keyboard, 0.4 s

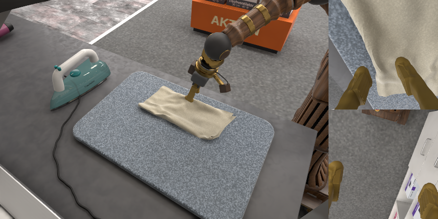R 479 380 899, 0 100 0, -54 0 -84, 100. L 82 535 549, -24 96 14, -50 1 -87, 34. Camera 1532, -2 75 66, 100 3 0

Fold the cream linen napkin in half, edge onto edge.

L> a2 f2 w4 e1
